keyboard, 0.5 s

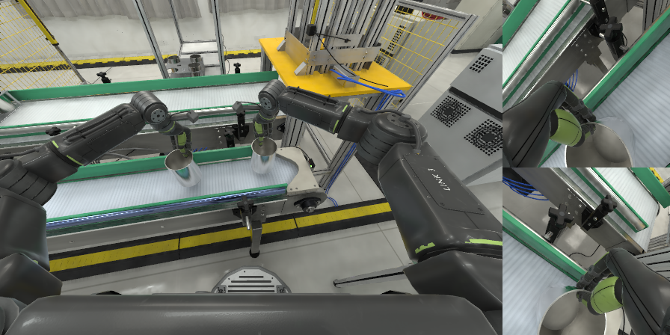R 35 464 493, 5 96 -27, -21 27 94, 0, tips 16 36 123, 22 48 125, 4 49 125, -13 47 122, -28 49 110. L -240 463 431, 0 96 -28, -5 -28 -96, 0, tips 15 -36 123, 22 -48 125, 4 -49 124, -13 -47 122, -28 -48 110. Base. Head 0 52. Camera 592, 0 79 62, 100 0 0

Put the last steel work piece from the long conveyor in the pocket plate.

R> d1 r93 thumb 0 0 1 L> d1 r93
